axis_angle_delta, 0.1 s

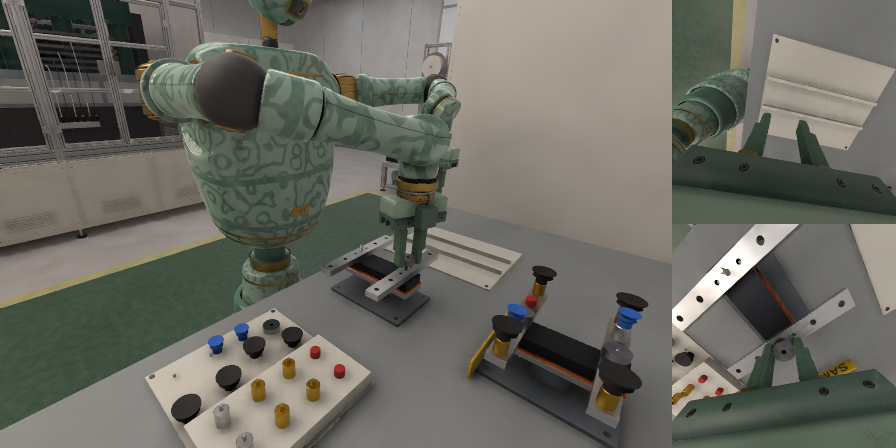R 490 -29 110, 0 1 -100, 39 92 1, 27. L 367 271 150, 0 0 -100, 100 1 0, 37. Base. Camera 754 -508 393, -63 67 -38, 72 69 2

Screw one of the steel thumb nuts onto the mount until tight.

right position: -0.1 0.0 -0.7; rotation: 0.41 -0.89 0.18 0.1; gripper: 1.7
left position: 0.0 0.0 0.0
base: 0.0 0.0 0.0
